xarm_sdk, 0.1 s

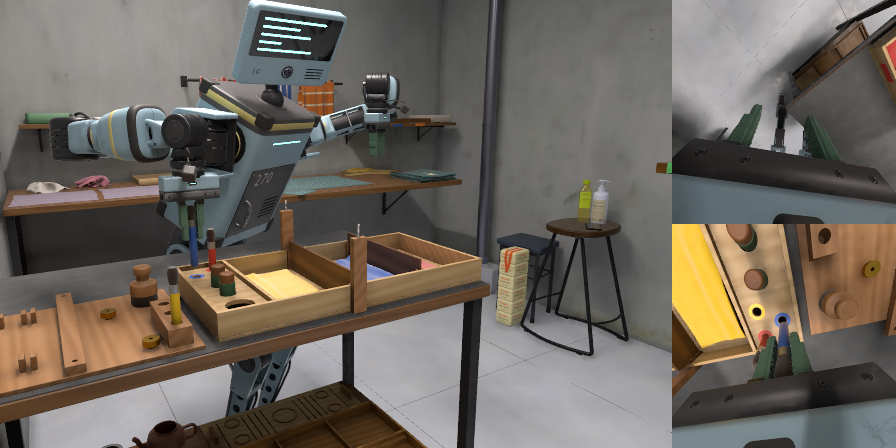R 249 -558 137, 0 -1 -100, -59 -81 0, 18. L 402 165 257, 0 0 -100, -2 -100 0, 60. Base. Camera 927 -1371 377, -39 90 -21, 92 40 -1
right.set_servo_cartesian([248.5, -558.5, 137.1, 179.7, -0.2, -36.0])
right.set_gripper_position(137)
left.set_servo_cartesian([402.1, 164.8, 256.7, 179.9, 0.1, -1.0])
left.set_gripper_position(465)
base.move(0.0, 0.0, 0.0)

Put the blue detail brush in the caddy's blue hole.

right.set_servo_cartesian([248.5, -557.5, 122.7, 179.8, -0.1, -36.0])
right.set_gripper_position(116)
left.set_servo_cartesian([402.2, 164.7, 256.8, 179.9, 0.1, -1.0])
